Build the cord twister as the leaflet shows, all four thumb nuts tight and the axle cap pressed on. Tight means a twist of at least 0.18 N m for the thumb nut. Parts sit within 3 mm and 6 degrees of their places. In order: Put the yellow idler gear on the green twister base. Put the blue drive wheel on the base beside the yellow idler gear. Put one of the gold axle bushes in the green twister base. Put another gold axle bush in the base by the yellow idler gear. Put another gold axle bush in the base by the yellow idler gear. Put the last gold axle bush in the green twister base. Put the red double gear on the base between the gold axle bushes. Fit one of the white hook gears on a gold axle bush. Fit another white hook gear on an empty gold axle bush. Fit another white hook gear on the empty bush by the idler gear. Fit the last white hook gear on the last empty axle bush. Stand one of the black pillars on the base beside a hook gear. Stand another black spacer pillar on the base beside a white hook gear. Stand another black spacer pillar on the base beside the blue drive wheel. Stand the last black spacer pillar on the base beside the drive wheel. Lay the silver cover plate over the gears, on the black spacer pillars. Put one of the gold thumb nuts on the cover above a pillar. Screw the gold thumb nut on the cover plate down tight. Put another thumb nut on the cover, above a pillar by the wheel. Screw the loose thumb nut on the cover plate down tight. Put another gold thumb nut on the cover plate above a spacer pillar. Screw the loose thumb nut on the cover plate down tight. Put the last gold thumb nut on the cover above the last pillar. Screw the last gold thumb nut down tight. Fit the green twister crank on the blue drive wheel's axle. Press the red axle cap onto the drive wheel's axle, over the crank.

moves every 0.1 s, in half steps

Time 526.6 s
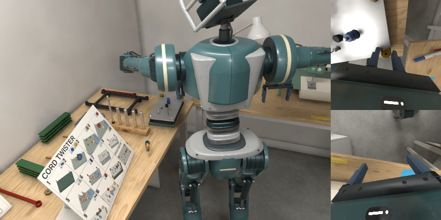C532 R628689553500600500400500497110e682608505 L509699593500600499555501583033e449624554

L500500500500398500500e499508496
L500500500501398499500e499510496
L500500500501398499500e499512496
L500500500499398499500e500514494
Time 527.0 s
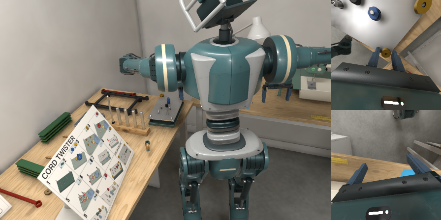C532 R628688553500600500400500497110e682608505 L510698593501600500480500598033e448626554

L499500501499396499500e500512494
L500502500500398500500
L500502500500398500500
L501500499500398500500
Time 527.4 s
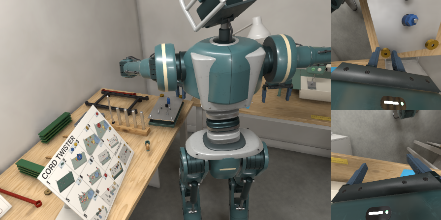C532 R628688553500600500400500497110e682608506 L510699594501600501417501556033e448629552

L500500500500398500500
L500500500500398500500e500510497
L500500500500398500500e499508496
L500500500500400500500e500512494
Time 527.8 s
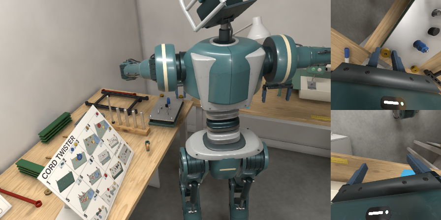C532 R628688553500600500400500497110e682608505 L510698594500600501402500482033e449632551

L500500500501398499500e502514493
L501500499501398499500e500516492
L500500500500400500500e502516493
L500500500500402500500e503516494
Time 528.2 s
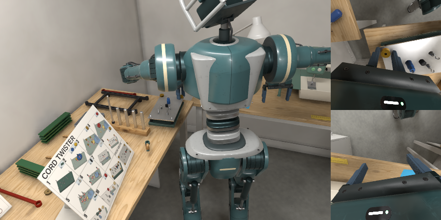C532 R628688553500600500400500497110e682608506 L509699594500600501443501418033e449635550

L500500500500418500500e502514496
L500500500500442500500e502510496
L500500500500470500500
hold
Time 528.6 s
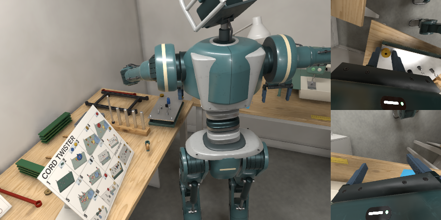C532 R628688553500600500400500497110e682608505 L509698594499600501476501403033e450638549

hold
L500500500500500500496
hold
hold
L500500500500502500496
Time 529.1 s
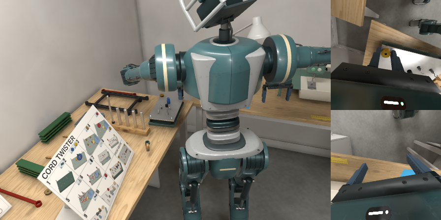C532 R628688553500600500400500497110e682608506 L509698594499600501476501403029e450638549

hold
L500500500500500500496
hold
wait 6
L500502500500514500500
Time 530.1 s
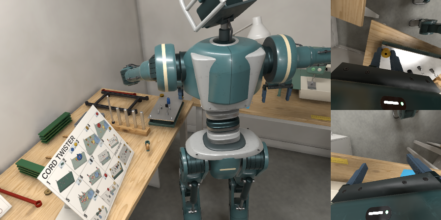C532 R628688553500600500400500497110e682608506 L509698594499600501475501403025e450638549

L500500500500538500500
L500500500500564500500
L500500500500586500500
L500500500500598500500e497480508
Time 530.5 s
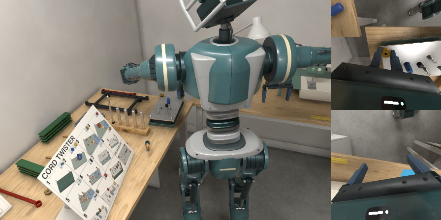C532 R628688553500600500400500497110e682608506 L510698594500600502435501424025e449636549

L500500500500602500500e497478508
L500500500500604500500e498482507
L500500500500602500500e498486507
L500500500500602500500e498486507
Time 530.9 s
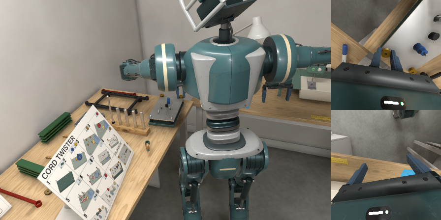C532 R628688553500600500400500497110e682608506 L510699594501600501400501491025e449632551

L500500500500602500500e500486506
L500500500501604501500e500484506
L500500500501602501500
L500500500499602501500
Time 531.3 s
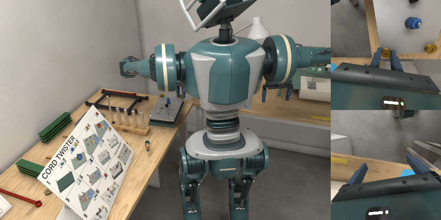C532 R628688553500600500400500497110e682608506 L510699594501600501423501564025e448629552

L500500500499602501500
L500500500500604500500
L500500500500602500500e500482506
L500500500500602500500
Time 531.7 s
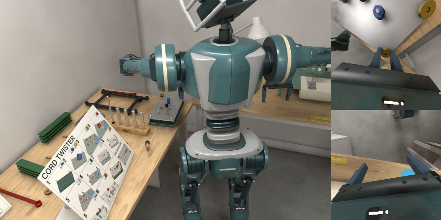C532 R628688553500600500400500497110e682608506 L510699593501600499490501600025e449626553

L500500500501602501500
L500500500501604501500
L500500500500602500500
L500500500500602500500e500484506
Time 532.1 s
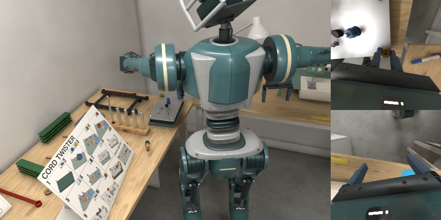C532 R628688553500600500400500497110e682608506 L509699593500600499563501578025e449624554

L500500500500602500500
L500500500500604500500
L500500500500602500500
L500500500500588500500
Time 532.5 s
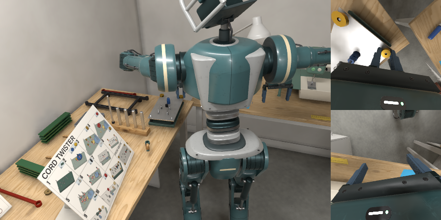C532 R628688553500600500400500497110e682608505 L509699594499600499599501511025e449621555

L500500500500570500500
L500500500500544500500
hold
L500500500501504501500
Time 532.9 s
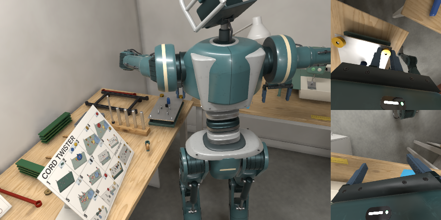C532 R628688553500600500400500497110e682608505 L509699594499600500597501476025e449621555

hold
L500500500500500500515
L500500500500500500508
hold
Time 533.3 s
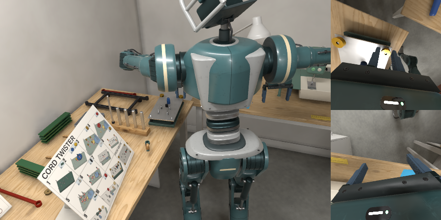C532 R628688553500600500400500497110e682608505 L509699594499600500597501475033e449621555

hold
hold
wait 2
L500500500500484500500e501494501
L500500500500462500500
